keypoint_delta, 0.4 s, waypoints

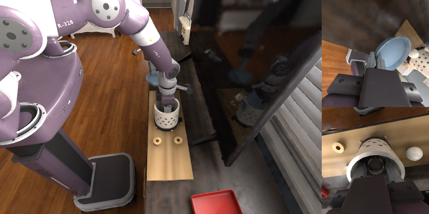R 21 527 455, 0 100 0, -5 0 100, 51. L -49 541 766, 17 91 -38, 38 -41 -83, 7. Base. Camera 1540, -1 74 67, 100 1 0

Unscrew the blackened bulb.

R499500500449500519554499480 L500499500498503504501499496 B500500500
